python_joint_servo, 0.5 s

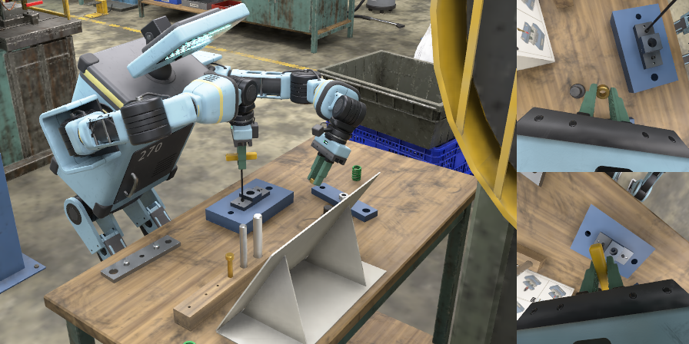R joints 143 15 -95 105 -67 85 47, 408 -4 170, 0 0 -100, -66 75 0, 15. L joints 120 27 -83 70 115 -90 -76, 575 109 119, -24 -41 -88, -87 50 0, 22. Torso joints 380. Base. Camera 1330 -1248 940, -51 73 -46, 82 57 -1
right.servo_j([2.494, 0.264, -1.660, 1.838, -1.176, 1.492, 0.814])
right.gripper.move(0.015)
left.servo_j([2.088, 0.477, -1.451, 1.220, 2.015, -1.574, -1.321])
left.gripper.move(0.022)
torso.move(0.380)
base.move(0.000, 0.000, 0.000)

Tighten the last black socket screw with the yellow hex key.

right.servo_j([2.419, 0.269, -1.571, 1.839, -1.233, 1.571, -0.219])
right.gripper.move(0.000)
left.servo_j([2.092, 0.477, -1.450, 1.222, 2.017, -1.576, -1.319])
left.gripper.move(0.000)
torso.move(0.378)
